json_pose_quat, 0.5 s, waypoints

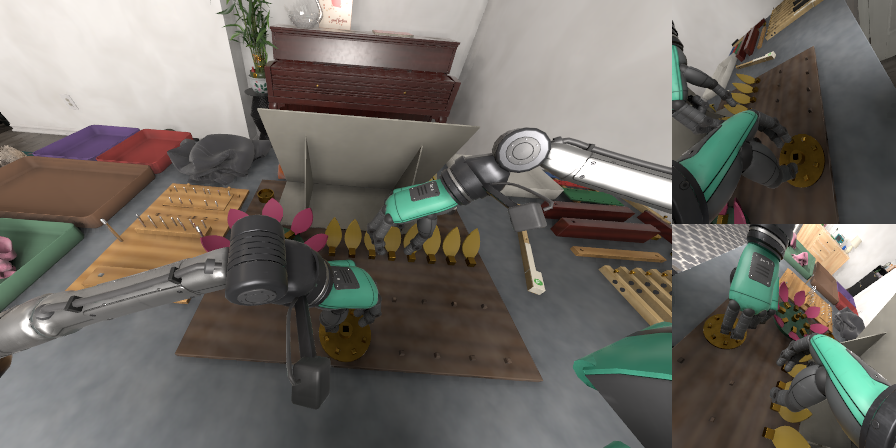R 384 -225 116, 0 0 -100, 40 91 0, 33, tips 15 23 125, 24 71 126, 6 71 125, -10 40 66, -21 40 59. L 300 -109 63, 0 0 -100, -8 100 0, 31, tips 15 -24 125, 24 -70 126, 6 -70 125, -10 -40 66, -22 -38 60. Base. Camera 173 -27 428, 66 -25 -70, -29 -95 6
{"right": {"position": [0.384, -0.225, 0.116], "rotation": [0.001, 0.206, 0.978, -0.001], "gripper": 0.033, "thumb": [0.015, 0.023, 0.125], "index": [0.024, 0.071, 0.126], "middle": [0.006, 0.071, 0.125], "ring": [-0.010, 0.040, 0.066], "little": [-0.021, 0.040, 0.059]}, "left": {"position": [0.300, -0.109, 0.063], "rotation": [0.000, 0.041, -0.999, -0.001], "gripper": 0.031, "thumb": [0.015, -0.024, 0.125], "index": [0.024, -0.070, 0.126], "middle": [0.006, -0.070, 0.125], "ring": [-0.010, -0.040, 0.066], "little": [-0.022, -0.038, 0.060]}, "base": [0.000, 0.000, 0.000]}

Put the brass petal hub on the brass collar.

{"right": {"thumb": [0.015, 0.022, 0.125], "ring": [-0.010, 0.040, 0.065]}, "left": {"position": [0.300, -0.107, 0.036], "gripper": 0.032, "ring": [-0.009, -0.040, 0.066], "little": [-0.021, -0.039, 0.059]}}
